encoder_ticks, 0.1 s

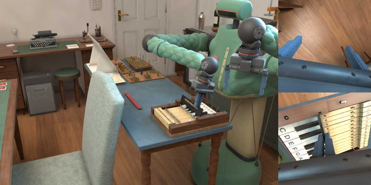R joints 99 -10 -90 96 -97 91 16, 549 386 930, 26 0 -97, 97 0 26, 5. L joints 149 82 -122 91 98 -116 48, 597 752 1165, 0 0 -100, -64 77 0, 110. Torso joints 525. Camera 1269 1499 1557, -31 -86 -39, -94 35 -2
3171,1935,1024,3144,949,3088,2234,5,3743,2982,662,3085,3158,729,2600,110,525

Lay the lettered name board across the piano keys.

3165,1935,1029,3135,966,3091,2223,0,3743,2981,662,3085,3158,728,2600,110,524
